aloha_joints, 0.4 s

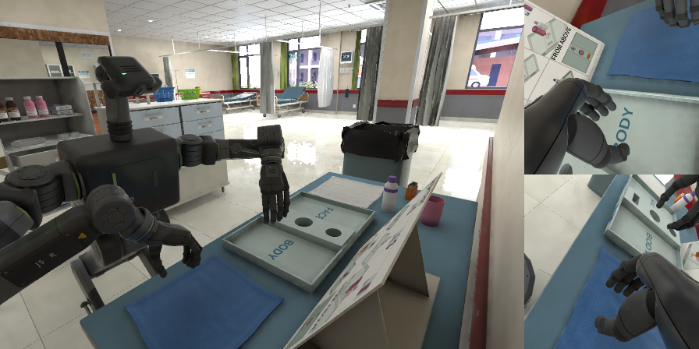R joints 78 45 -59 125 92 -75 -10, 373 -68 62, 0 0 -100, 8 100 0, 43, tips 15 18 124, 21 76 126, 4 76 125, -12 77 122, -28 78 109. L joints 85 63 -57 122 89 -74 10, 445 192 111, -1 0 -100, -67 74 0, 51, tips 15 -15 124, 21 -80 126, 4 -80 125, -12 -79 122, -28 -80 109. Torso joints 180. Base. Camera 862 -322 465, -61 72 -34, 77 64 -3
[1.478, 1.103, -0.990, 2.129, 1.553, -1.293, 0.174, 0.53, 0.015, -0.015, 0.124, 0.021, -0.080, 0.126, 0.004, -0.080, 0.125, -0.012, -0.079, 0.122, -0.028, -0.080, 0.109, 1.356, 0.782, -1.024, 2.185, 1.609, -1.308, -0.174, 0.45, 0.015, 0.018, 0.124, 0.021, 0.076, 0.126, 0.004, 0.076, 0.125, -0.012, 0.077, 0.122, -0.028, 0.078, 0.109, 0.180, 0.000, 0.000, 0.000]

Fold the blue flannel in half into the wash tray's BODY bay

[1.500, 0.757, -1.063, 1.893, 1.513, -1.301, -0.010, 0.45, 0.015, -0.018, 0.124, 0.021, -0.076, 0.125, 0.004, -0.076, 0.125, -0.012, -0.077, 0.122, -0.028, -0.079, 0.109, 1.356, 0.783, -1.023, 2.187, 1.610, -1.307, -0.173, 0.46, 0.015, 0.017, 0.124, 0.021, 0.076, 0.126, 0.004, 0.076, 0.125, -0.012, 0.076, 0.122, -0.028, 0.078, 0.109, 0.180, 0.000, 0.000, 0.000]
